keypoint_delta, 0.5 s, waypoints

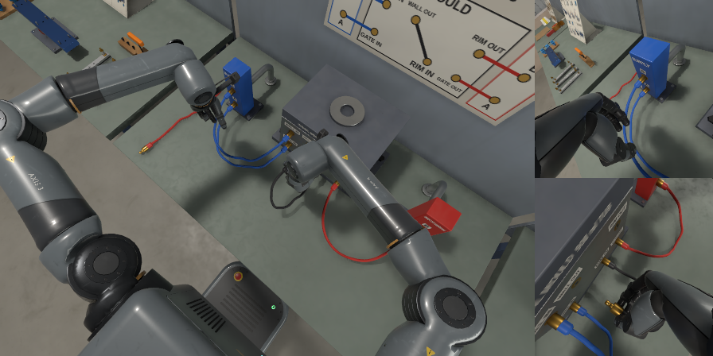R 67 730 301, -44 70 57, 54 71 -45, 11, tips 17 33 123, 25 63 124, 6 60 124, -14 43 56. L -144 682 435, 28 93 -23, 53 -35 -77, 31, tips 17 -23 124, 26 -70 125, 6 -71 125, -13 -41 67. Base. Camera 871, 0 94 34, 100 0 0

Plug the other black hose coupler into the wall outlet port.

R527501525501506494491490506t504525490i499486495m500488494r500500500 L499501501498501503503498496t500501500i500499500m500500500r500500500 B500500500
